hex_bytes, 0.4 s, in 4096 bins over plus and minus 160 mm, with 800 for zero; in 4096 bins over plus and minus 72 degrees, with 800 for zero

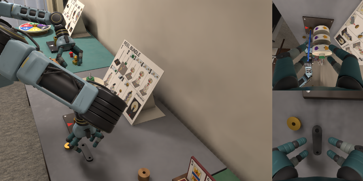R -169 740 726, 0 100 0, 87 0 49, 48, tips 19 -32 116, 19 32 116, -19 31 115, -19 -32 115. L -275 524 1043, 37 73 -58, 84 0 54, 56, tips 18 36 131, 19 -36 131, -19 -35 131, -19 35 131. Base. Camera 768, 3 53 85, 100 -5 0

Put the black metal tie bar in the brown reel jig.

7FF7FA89E8008008007CF8008008008008008008008008008008008008008008008008008007FD800800800800800800800800800800800800800800800
